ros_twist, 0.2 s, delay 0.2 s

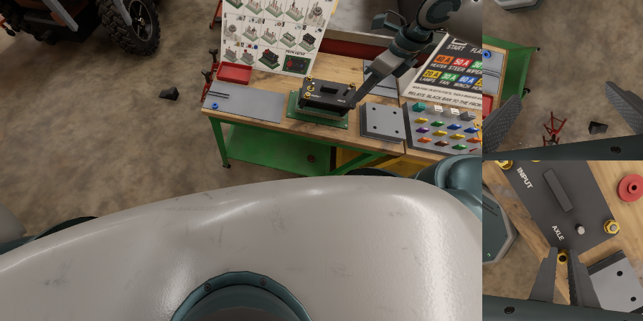R 423 -460 123, 0 0 -100, 45 -89 0, 16. L 657 267 295, 0 0 -100, 0 100 0, 128. Head -10 69. Camera 109 -11 555, 35 -6 -93, -17 -98 0

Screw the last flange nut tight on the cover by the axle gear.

right_twist: {linear: {x: 0.003, y: 0.002, z: -0.010}, angular: {x: 0.00, y: 0.00, z: 0.00}}
right_gripper: {position: 0.000}
left_twist: {linear: {x: 0.000, y: 0.000, z: 0.000}, angular: {x: 0.00, y: 0.00, z: 0.00}}
left_gripper: {position: 0.128}
head: {pan: 0.00, tilt: 0.00}
